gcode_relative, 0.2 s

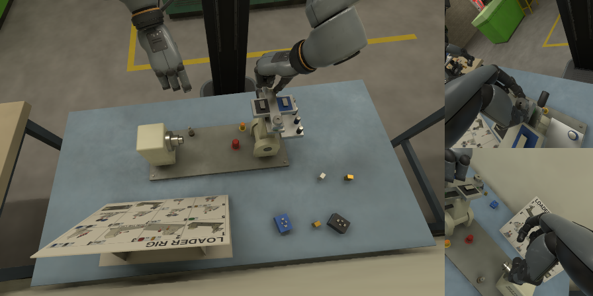R 500 -171 318, 0 0 -100, 97 26 0, 17, tips 17 23 107, 26 69 109, 6 44 75, -13 40 66. L 510 63 278, 1 -1 -100, 57 82 0, 9, tips 16 -28 123, 25 -62 125, 6 -45 64, -13 -42 57. Base. Camera 881 -75 752, -40 -1 -92, 10 99 -5

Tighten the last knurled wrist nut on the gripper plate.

T1 G91 G1 X0.0 Y0.0 Z0.0 A0.0 B0.0 C0.0 S16.5
T2 G91 G1 X-0.8 Y-0.1 Z-0.1 A0.0 B-0.1 C-13.5 S0.0
